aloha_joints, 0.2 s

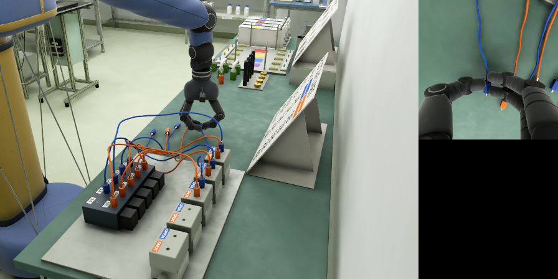R joints 86 25 -110 77 -68 1 -52, 871 -152 32, 1 0 -100, -96 -26 -1, 3, tips 0 -16 159, 15 7 161, -15 12 161. Torso joints 850. Camera 1176 -1233 622, -22 84 -49, 97 26 2
[1.498, 0.434, -1.922, 1.343, -1.179, 0.010, -0.914, 0.02, 0.000, -0.016, 0.159, 0.015, 0.007, 0.161, -0.015, 0.012, 0.161, 0.850]

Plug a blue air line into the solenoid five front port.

[1.498, 0.433, -1.922, 1.342, -1.179, 0.010, -0.914, 0.00, 0.000, -0.007, 0.154, 0.015, -0.001, 0.156, -0.015, 0.004, 0.157, 0.850]
